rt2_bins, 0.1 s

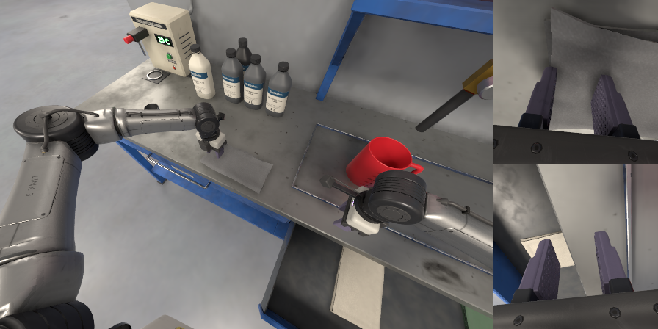R 410 -195 979, 0 2 -100, 98 -20 0, 38. L 542 271 899, 1 0 -100, -17 -98 0, 38. Base. Head 20 59. Camera 224 23 1440, 48 17 -86, 33 -94 0

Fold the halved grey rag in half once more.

0 128 128 128 128 128 128 153 128 128 127 129 130 130 152 128 128 128 128 128
